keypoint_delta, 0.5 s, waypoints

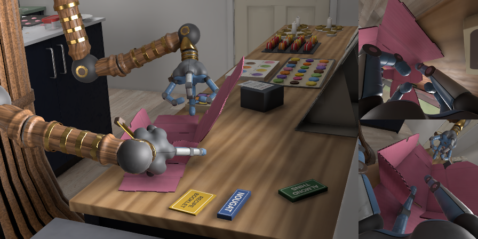R -86 571 1349, 14 33 93, 99 0 -15, 195, tips 0 -149 154, 32 6 190, -9 124 172, -20 0 187. L 16 569 1660, -1 81 -59, 9 59 81, 16, tips 0 1 179, 35 0 132, 0 -35 132, -34 0 132. Base. Camera 1411, -2 34 94, 100 5 0

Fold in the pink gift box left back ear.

R499510500500492503500493505t500500500i500500500m500499500r486502504 L548515508499493485485490490t500500500i499501500m500500500r500500500 B500500500
